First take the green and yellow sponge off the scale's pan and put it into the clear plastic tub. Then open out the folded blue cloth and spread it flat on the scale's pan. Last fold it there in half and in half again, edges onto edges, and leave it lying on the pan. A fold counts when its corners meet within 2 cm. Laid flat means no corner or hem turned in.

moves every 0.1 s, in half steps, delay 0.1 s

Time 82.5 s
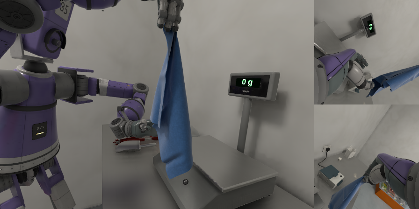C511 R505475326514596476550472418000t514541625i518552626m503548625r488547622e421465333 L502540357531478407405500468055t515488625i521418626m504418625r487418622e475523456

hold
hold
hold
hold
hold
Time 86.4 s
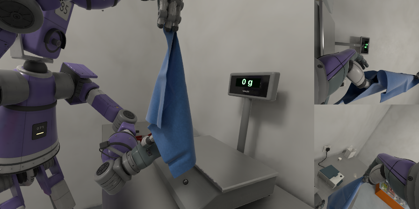C511 R505475326514596476550472418000t514541625i518552626m503548625r488547622e421465333 L510533337550427453432500426045t515483624i521423626m504423625r487422622e464553408

hold
hold
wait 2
Lt500494500i500506500m500505500r500506500
L498502502t500489500i500512500m500511500r500511500
Lt500488500i500513500m500512500r500512500
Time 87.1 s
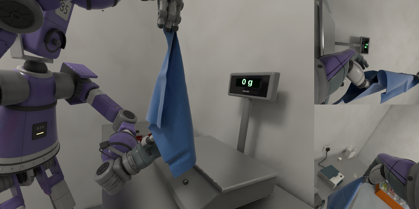C511 R505475326514596476550472418000t514541625i518552626m503548625r488547622e421465333 L510533337550427453432500426043t515482624i521424626m504424625r487424622e464553408

L498502502t500490500i500506500m500510500r500506500
L498502502t500496500i500504500m500505500r500505500
L498504502t500498499i500504499m500501500r500505500
L498502502t501490497i500509498m500502499r500508500
L498502504t501483494i500512496m500505498r500507500e496508504
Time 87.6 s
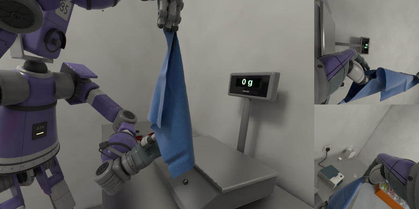C511 R505475326514596476550472418000t514541625i518552626m503548625r488547622e421465333 L509533337550427453432500426017t515470624i521437626m504437625r487437622e464554409

L498502504e494512504
L498504502t500492498i500505499e494512502
Lt500499500i500502500r500501500e496508500
L498500500t500502501i500501500m500499501r500502500
Lt500503501i500501500
